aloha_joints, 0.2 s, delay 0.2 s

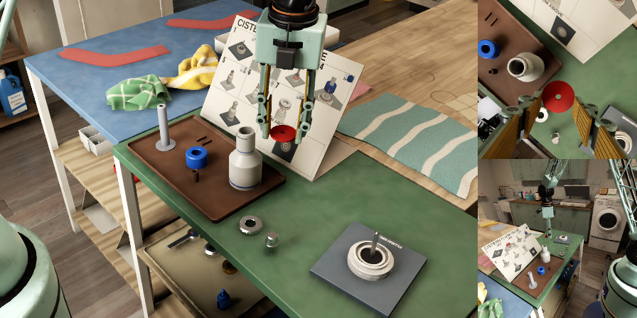R joints 18 24 120 2 36 -47, 624 -184 208, 1 2 -100, 46 -89 -2, 56. Torso joints 155. Camera -86 -675 793, 60 52 -61, 66 -76 0
[0.313, 0.419, 2.086, 0.041, 0.636, -0.819, 0.32, 0.155]

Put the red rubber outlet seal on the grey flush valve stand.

[0.466, 0.451, 2.046, -0.006, 0.644, -0.854, 0.26, 0.155]
